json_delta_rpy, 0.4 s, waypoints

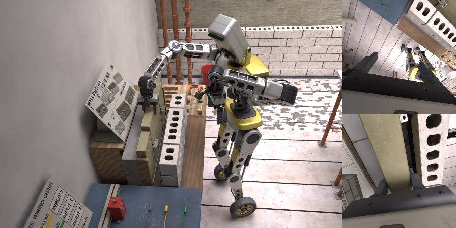R 540 -24 332, 0 0 -100, -94 34 0, 50. L 279 337 559, 0 0 -100, 0 -100 0, 110. Base. Camera 630 1298 1470, -12 -74 -66, -97 22 -8

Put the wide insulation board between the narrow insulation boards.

{"right": {"position": {"x": 1.3, "y": -0.1, "z": -3.7}, "rotation": {"roll": -0.4, "pitch": -1.0, "yaw": -0.3}, "grip": 0.36}, "left": {"position": {"x": -0.1, "y": 0.0, "z": 0.0}}}
